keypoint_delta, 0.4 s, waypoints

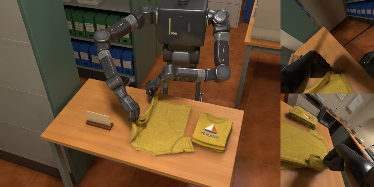R -83 1150 1188, 10 99 -12, 67 -15 -73, 0, tips 16 47 124, 23 53 126, 4 50 127, -12 47 122, -27 49 109. L 21 1193 1432, 1 100 0, 92 -1 -38, 0, tips 13 -51 121, 22 -46 124, 3 -51 128, -12 -47 122, -27 -49 110. Base. Camera 1260, -3 64 77, 100 5 0

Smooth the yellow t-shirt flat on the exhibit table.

R448513527516497485514493485t506541473i495473486m502484491r500500500l500500500 L457513518524495488524500488t508467477i496522487m502516490r500500500l500500500
